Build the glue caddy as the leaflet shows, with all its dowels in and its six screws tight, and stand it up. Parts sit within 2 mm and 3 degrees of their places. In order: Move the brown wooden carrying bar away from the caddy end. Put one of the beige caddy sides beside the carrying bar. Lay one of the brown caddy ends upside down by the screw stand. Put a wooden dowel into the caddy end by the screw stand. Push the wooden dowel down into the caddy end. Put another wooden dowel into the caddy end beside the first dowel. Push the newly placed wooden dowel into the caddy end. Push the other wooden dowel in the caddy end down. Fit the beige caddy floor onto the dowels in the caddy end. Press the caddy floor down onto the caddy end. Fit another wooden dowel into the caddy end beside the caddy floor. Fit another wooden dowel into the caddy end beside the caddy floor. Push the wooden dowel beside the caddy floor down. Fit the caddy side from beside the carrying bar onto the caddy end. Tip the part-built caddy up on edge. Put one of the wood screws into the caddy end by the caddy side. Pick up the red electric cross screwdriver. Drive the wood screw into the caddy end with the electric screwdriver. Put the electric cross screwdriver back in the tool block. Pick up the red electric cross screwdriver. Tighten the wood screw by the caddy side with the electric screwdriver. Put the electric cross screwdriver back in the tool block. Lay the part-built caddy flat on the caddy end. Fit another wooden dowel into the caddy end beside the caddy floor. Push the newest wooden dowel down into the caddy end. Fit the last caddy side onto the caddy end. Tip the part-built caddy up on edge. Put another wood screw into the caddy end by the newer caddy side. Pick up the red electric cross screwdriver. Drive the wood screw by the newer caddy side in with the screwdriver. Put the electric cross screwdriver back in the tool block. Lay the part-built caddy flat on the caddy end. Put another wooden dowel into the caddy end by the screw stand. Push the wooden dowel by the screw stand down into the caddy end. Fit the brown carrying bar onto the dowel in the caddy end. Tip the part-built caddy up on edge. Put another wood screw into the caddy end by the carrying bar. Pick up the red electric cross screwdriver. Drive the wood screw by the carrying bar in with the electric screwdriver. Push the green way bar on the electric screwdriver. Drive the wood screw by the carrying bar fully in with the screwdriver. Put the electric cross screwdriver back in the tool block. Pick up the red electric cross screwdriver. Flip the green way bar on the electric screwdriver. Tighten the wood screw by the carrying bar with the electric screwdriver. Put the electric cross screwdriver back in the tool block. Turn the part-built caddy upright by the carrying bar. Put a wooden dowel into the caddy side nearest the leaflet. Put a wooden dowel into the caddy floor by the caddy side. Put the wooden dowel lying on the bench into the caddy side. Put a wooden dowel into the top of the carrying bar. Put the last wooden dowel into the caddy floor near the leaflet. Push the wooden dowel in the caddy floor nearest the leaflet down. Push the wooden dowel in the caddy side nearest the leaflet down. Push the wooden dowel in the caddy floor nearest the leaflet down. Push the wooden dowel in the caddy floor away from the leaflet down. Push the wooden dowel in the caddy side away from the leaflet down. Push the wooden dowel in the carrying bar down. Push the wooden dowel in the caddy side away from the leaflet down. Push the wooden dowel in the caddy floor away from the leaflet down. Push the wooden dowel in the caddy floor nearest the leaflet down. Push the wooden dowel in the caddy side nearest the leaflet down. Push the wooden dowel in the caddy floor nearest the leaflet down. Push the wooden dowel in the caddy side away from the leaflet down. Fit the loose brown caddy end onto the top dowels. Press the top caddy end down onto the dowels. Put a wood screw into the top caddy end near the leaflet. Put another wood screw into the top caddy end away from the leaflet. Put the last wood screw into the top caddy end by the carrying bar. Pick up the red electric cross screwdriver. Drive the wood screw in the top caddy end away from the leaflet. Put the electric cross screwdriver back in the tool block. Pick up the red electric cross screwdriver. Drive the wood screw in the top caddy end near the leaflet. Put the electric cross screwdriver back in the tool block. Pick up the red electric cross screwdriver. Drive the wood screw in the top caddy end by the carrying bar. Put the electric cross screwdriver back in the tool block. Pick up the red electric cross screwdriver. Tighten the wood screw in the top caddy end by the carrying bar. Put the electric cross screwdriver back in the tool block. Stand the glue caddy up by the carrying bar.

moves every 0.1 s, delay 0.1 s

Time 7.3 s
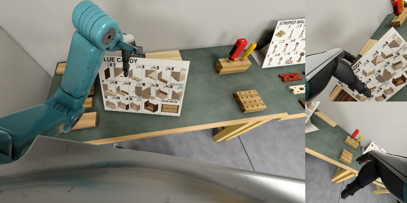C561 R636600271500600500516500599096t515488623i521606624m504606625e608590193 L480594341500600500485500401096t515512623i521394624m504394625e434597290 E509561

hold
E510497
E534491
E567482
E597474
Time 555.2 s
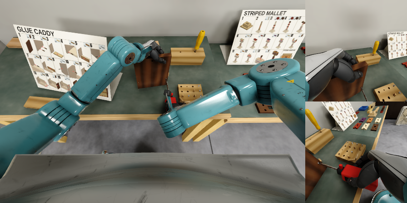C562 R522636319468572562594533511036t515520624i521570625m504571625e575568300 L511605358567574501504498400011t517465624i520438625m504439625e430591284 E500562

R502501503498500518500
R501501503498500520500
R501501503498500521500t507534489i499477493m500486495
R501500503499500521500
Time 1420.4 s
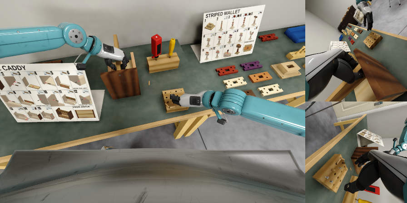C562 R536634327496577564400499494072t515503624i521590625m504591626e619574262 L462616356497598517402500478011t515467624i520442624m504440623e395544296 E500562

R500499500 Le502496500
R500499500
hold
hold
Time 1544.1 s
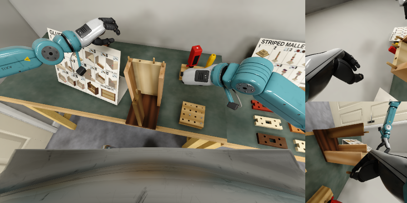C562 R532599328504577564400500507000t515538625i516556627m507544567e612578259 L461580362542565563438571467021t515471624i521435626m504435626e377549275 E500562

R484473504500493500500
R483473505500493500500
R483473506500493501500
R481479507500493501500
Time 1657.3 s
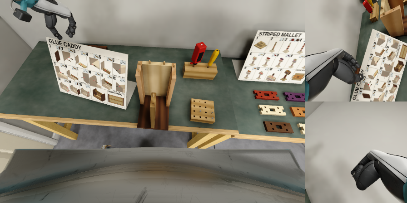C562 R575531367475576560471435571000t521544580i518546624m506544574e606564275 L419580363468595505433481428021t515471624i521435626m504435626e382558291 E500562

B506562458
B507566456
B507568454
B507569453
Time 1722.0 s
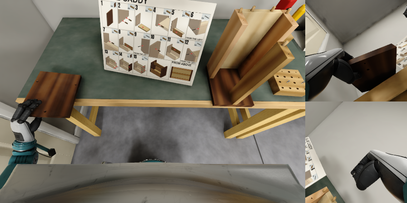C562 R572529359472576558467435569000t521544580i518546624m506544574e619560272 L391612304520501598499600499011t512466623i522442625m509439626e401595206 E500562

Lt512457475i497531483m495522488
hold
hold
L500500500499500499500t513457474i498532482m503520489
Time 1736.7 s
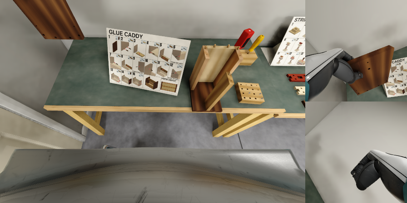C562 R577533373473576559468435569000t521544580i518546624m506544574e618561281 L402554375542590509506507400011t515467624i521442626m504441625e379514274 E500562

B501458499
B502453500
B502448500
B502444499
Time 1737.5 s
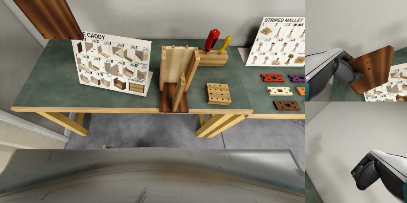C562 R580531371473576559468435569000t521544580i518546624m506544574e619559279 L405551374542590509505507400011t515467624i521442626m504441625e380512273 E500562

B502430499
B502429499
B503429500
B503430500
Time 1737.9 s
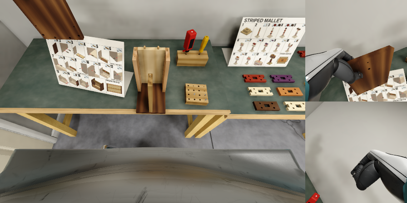C562 R579533372473576559468435569000t521544580i518546624m506544574e618561280 L404553374542590509506507400011t515467624i521442626m504441625e379514273 E500562

B503431499
B502432499
B502434500
L500498499 B502437500
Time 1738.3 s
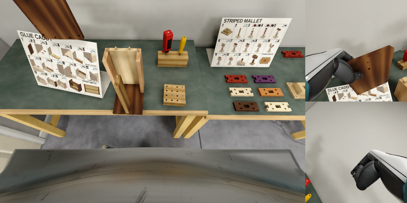C563 R580529371473576559469435569000t521544580i518546624m506544574e617557278 L404550374542590509505507400011t515467624i521442626m504441625e379510274 E500562

B502440499
B502443499
B502447500
B502452500
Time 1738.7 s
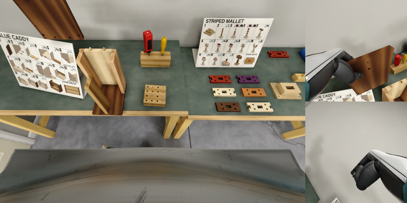C562 R578536373473576559468435569000t521544580i518546624m506544574e617564280 L403557376542590509505507400011t515467624i521442626m504441625e378518275 E500562

B502457499
B502462499
B501468500
B501474500
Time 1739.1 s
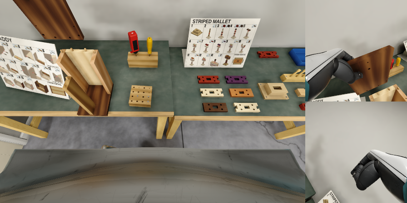C562 R579530373472576559468435569000t521544580i518546624m506544574e621558281 L403551375542590509506507400011t515467624i521442626m504441625e382511274 E500562

B501481500
B500487500
B500493500
hold
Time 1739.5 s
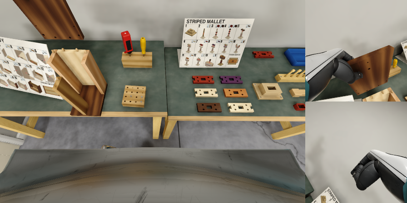C562 R574526372473576559468435569000t521544580i518546624m506544574e617554279 L399547374542590509506507400011t515467624i521442626m504441625e378508274 E500562

hold
hold
Li498534480m501515493
hold
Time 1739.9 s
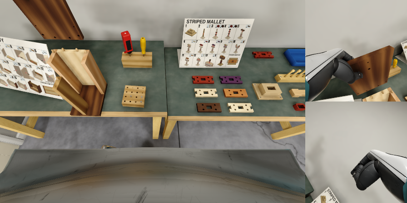C562 R574526372473576559468435569000t521544580i518546624m506544574e617554280 L399547374542590509506507400011t515467624i521442626m505441625e378508274 E500562

hold
hold
hold
R494503499500499500500 L500502498500501499500
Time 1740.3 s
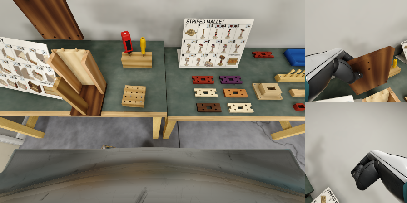C562 R574526372473576559468435569000t521544580i518546624m506544574e616554280 L399547374542590509506507400011t515467624i521442626m506441625e377508274 E500562

R487506499501498501500 L501505497501502499500
R479509498502496502500 L502509495502503499500
R474510496502495502500 L502512494502504499500
R472512496501494502500 L503514494501504499500
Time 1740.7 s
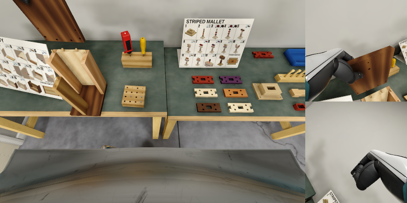C562 R566530371468574559466433566000t521544580i518546624m506544574e614558280 L400551372543590509501509400011t515467624i521442626m506441625e376510272 E500562

R471512496502494502500 L503514494502504499500
R471512496502494502500 L502512493504503499500
R471512495502494502500 L501509491506501498500
R471512495502494502500 L500507488507500499500
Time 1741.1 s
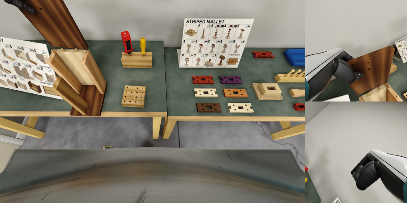C562 R553535369461572558462431561000t521544580i518546624m506544574e610563281 L400556370544589512498515401011t515467624i521442626m506441625e372514268 E500562

R471512495502495502500 L500506485508500499500
R471513495501495502500 L499506484509500499500
R471512496502494502500 L499506484509501499500e490510477
R471513497502494502500 L500507484508501500500e492510478
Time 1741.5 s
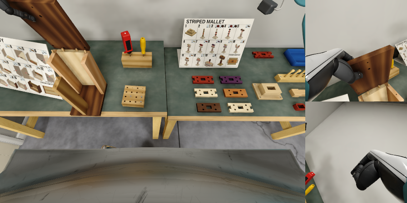C562 R540540368454569556459428556000t521544580i518546624m506544574e606568282 L400559364545586524498528404011t515467624i521442626m506441626e368519258 E500562

R471514497502494502500 L501508485508500500500t509456475
R471514497501494502500 L501510485508500499500
R471512497501495502500 L501510485508501499500
R471512496502495503500 L501510486508500500500
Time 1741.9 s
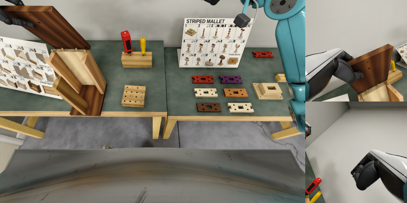C562 R529545366449567554457426551000t521544580i518546624m506544574e601572283 L400561358545583533498538408011t517468624i521442626m506441625e365524251 E500562

R471512495502494503500 L500506486508500500500
R472512495502494502500 L500505485508501499500
R472513496502494502500 L500505485508501499500
R473514497502495502500 L499505487508500499500
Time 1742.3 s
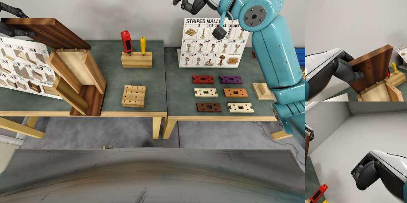C562 R516550364442563551456423546000t521544580i518546624m506544574e595577284 L400564353545578544498550414011t517468624i521443626m506442625e364532242 E500562

R473514497502495502500 L498506489508500500500e501514485
R472513496502494502500 L498507490508500500500
R472512496502494502500 L499507490508500500500
R472512497501495502500 L500507489508500499500
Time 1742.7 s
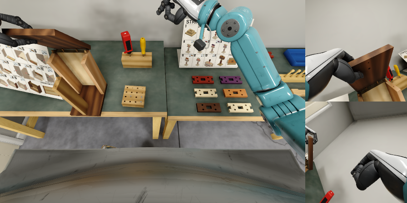C562 R503556363436560548455420540000t521544580i518546624m506544574e589580285 L400567349545571554498561421011t517468624i521443626m506442625e364540235 E500562

R472511498501495502500 L501507489508500499500
R471512497502494502500 L500507489508501500500
R471512496502494502500 L500507490508501500500t508454473i498532480m499513494
R471511496502495502500 L499507490508500499500
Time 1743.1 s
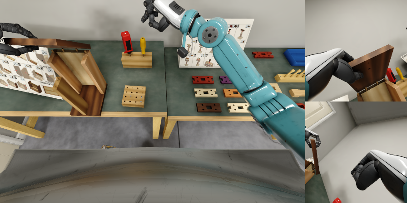C562 R491562362430557543454418534000t521544580i518546624m506544574e583581286 L400570345545563563498571430011t517469624i521443625m506442625e368556228 E500562

R471511496502495502500e482503504 L499508490508500500500
R471512495502494502500e481503504 L499508491508500500500
R470512495502494502500e481503504 L500507492508500499500
R470513496502494502500e477503503 L500506492506500499500
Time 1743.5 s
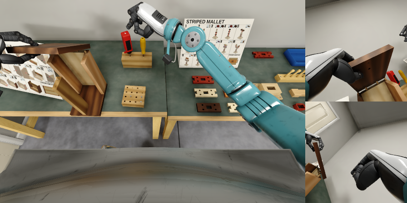C562 R476567360425553538454415527000t521544580i518546624m506544574e573583289 L400574341545553571499580441011t517469624i521443625m505442625e380576223 E500562

R470513497502495502500 L499505493505501500500
R470513497502495502500 L500503495504501500500
R470513497501494502500 L500502497
R471512497502494502500
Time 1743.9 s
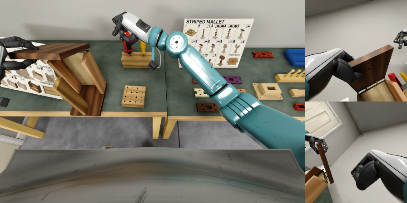C562 R464572358421550534455414522000t521544580i518546624m506544574e564584289 L400575340546549574498584446011t517469624i521443625m505442625e385582222 E500562

R472511496502495502500e470500498 L500500499500500500500
R475510496502496501500e479497501
R480508497501497501500e485495503
R487506499501497501500e490495503
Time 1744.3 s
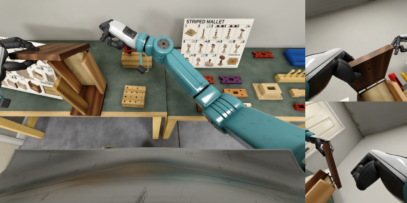C562 R453576357417547529455412516000t521544580i518546624m506544574e551585288 L400575339546549575498584446011t517469624i521443625m505442625e386583222 E500562

R491503500e493496503
R496502500e497498501
hold
hold
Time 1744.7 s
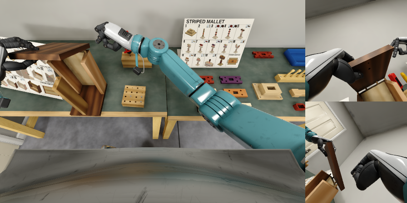C562 R450577357416547528456412515000t521544580i518546624m506544574e547583289 L400575339546549575498584446011t517469624i521443625m505442625e386583222 E500562

hold
L500501498501500500500
L501503497503500500500
L501505496505500500500t507454473i498531481m499512495
L501507496506500500500
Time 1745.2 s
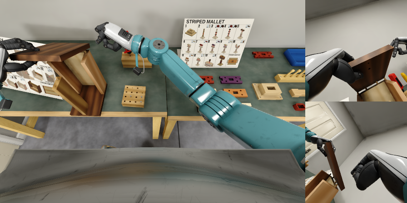C562 R450578357416547528456412515000t521544580i518546624m506544574e548583289 L400576339545547576498585448011t517469624i521443625m505442625e388585222 E500562

L500508496506499500500
L500508497506499500500
L500508496506500500500
L500509496507500500500
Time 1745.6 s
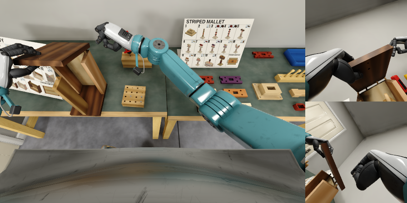C562 R450578357416547528456412515000t521544580i518546624m506544574e547583289 L400579338544539581499590457011t516469624i521443625m503442625e397592223 E500562

L499509496507500500500
L500508495506500500500
L500508495506501500500
L500508495506501499500
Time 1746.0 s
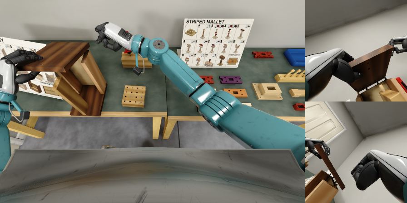C562 R450578357416547528456412515000t521544580i518546624m506544574e547583289 L400582336544531584499594466011t516469624i521443625m503442625e406597225 E500562

L500509495506500500500
L500509495507500500500
L500509495507500500500
L500509496506500500500
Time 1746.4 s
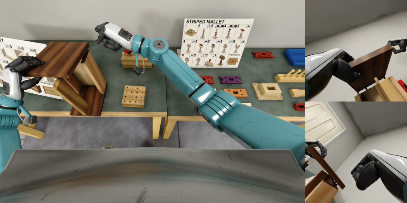C562 R450578357416547528456412515000t521544580i518546624m506544574e548583289 L400586334545520587499598478011t516469624i521443625m503442625e413601229 E500562

L501509497506501500500
L501509497506501500500
L500508497505500500500
L500505498504500500500
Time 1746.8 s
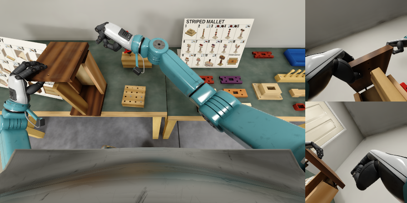C562 R450578357416547528456412515000t521544580i518546624m506544574e547583289 L400590332545511589499599488011t516469624i521443625m503442625e417602232 E500562

L500504499503500500500
hold
L500501500
hold
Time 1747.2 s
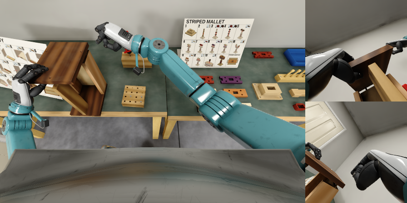C562 R450578357416547528456412515000t521544580i518546624m506544574e547583289 L400591332544508589499600492011t516469624i521443625m503442625e417603234 E500562

hold
L500500500500500500500
hold
hold
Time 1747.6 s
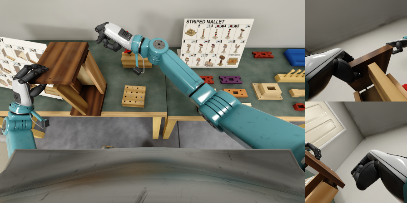C562 R450578357416547528456412515000t521544580i518546624m506544574e548583289 L400592332544507589499600492011t516469624i521443625m503442625e418603234 E500562

L500499499
L500500498
L499500497
L499500497
L499500497t506454473i498531482m501511496
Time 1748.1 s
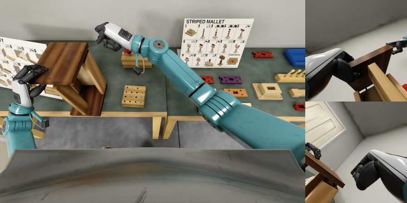C562 R450578357416547528456412515000t521544580i518546624m506544574e547583289 L400592332544507589499600492011t516469624i521443625m503442625e418603233 E500562

L499500497
hold
hold
hold
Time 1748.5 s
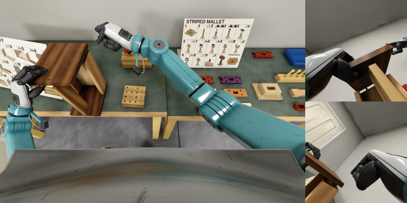C562 R450578357416547528456412515000t521544580i518546624m506544574e547583289 L400592331544507589499600492011t516469624i521443625m503442626e418603233 E500562

L500500499
hold
L500500498e497499496
L500499497
L500499497
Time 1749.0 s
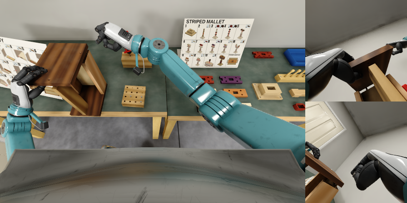C562 R450578357416547528456412515000t521544580i518546624m506544574e547583289 L400592330544507589499600492011t515469624i521443625m503442626e417603231 E500562

L500499498
Lm501512495
hold
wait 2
L500499499501500499500
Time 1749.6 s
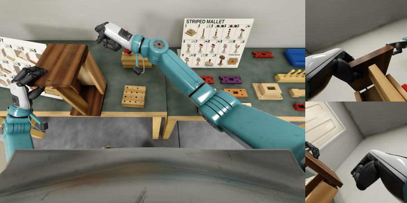C562 R450578357416547528456412515000t521544580i518546624m506544574e548583289 L400592330544507589499600492011t515469624i521443625m503442626e417603231 E500562

L500500499
L500501500501500499500
L500501500
L500501499500500498500
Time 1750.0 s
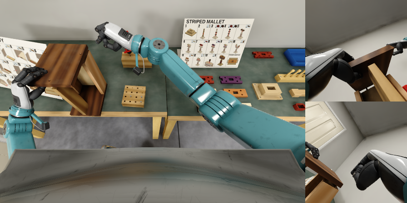C562 R450578357416547528456412515000t521544580i518546624m506544574e548583289 L400592330544505590501600494011t515469624i521443625m503442626e418603232 E500562

L501502499500500498500
L501502499501501498500
hold
hold
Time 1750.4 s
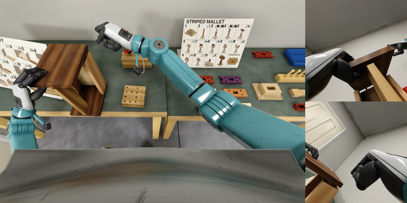C562 R450578357416547528456412515000t521544580i518546624m506544574e548583289 L400593330545503589504600495011t515469624i521443625m503441626e419603233 E500562

hold
L501500500
L501501500
L501501500
